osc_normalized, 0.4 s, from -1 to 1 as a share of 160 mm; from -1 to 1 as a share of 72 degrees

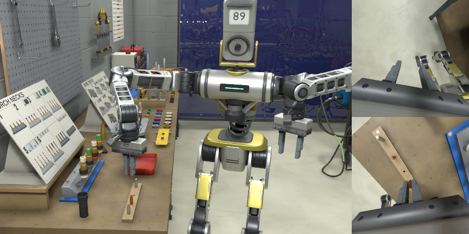R 499 -296 93, 0 0 -100, -5 -100 0, 10. L 375 223 183, 0 0 -100, -46 -89 0, 47. Base. Camera 1493 156 618, -92 -27 -29, -28 96 1

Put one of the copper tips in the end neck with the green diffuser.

[-0.038, -0.041, 0.028, 0.000, 0.000, 0.000, 1.00, 0.000, 0.000, 0.000, 0.000, 0.000, 0.000, 0.14, 0.000, 0.000, 0.000]
